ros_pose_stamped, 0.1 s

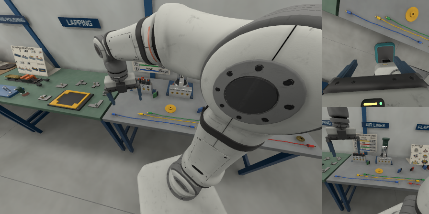R 384 190 359, 0 0 -100, 0 -100 0, 110. Base. Head -15 48. Camera 0 130 704, 65 -17 -74, -25 -97 0
pose: {position: {x: 0.3843, y: 0.1903, z: 0.3588}, orientation: {x: 1.000, y: 0.000, z: 0.000, w: 0.001}}
gripper: {position: 0.1100}
base: {forward: 0.0000, left: 0.0000, turn_left: 0.000}
head: {pan: -0.257, tilt: 0.837}

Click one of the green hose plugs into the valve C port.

pose: {position: {x: 0.3844, y: 0.1903, z: 0.3336}, orientation: {x: 1.000, y: 0.000, z: 0.000, w: 0.000}}
